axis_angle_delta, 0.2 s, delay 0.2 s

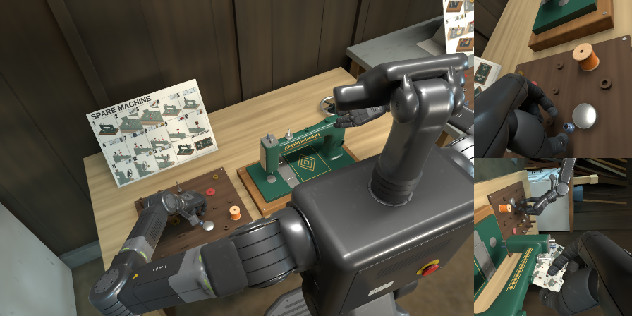R 399 -212 281, 66 32 -68, -27 95 18, 10, tips 15 29 124, 15 64 125, 6 43 75, -10 40 66, -22 39 59. L 416 286 43, 0 0 -100, -58 82 0, 14, tips 15 -25 124, 16 -65 125, 6 -43 74, -10 -40 66, -21 -39 59. Base. Camera -245 318 1036, 64 -18 -75, -36 -93 -8

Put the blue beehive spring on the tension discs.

right position: 0.0 0.0 0.0; gripper: 1.0; thumb: 0.0 0.0 0.0; index: -0.1 0.1 0.1; middle: 0.0 0.0 0.0; ring: 0.0 0.0 -0.1; little: 0.0 0.0 0.0
left position: -0.1 0.0 -0.8; rotation: 0.48 -0.79 0.38 0.1; gripper: 0.9; thumb: 0.0 -0.5 -0.1; index: -0.1 0.3 -0.1; middle: 0.0 -0.1 -0.1; ring: 0.0 0.1 -0.1; little: 0.1 0.0 0.0
base: 0.0 0.0 0.0
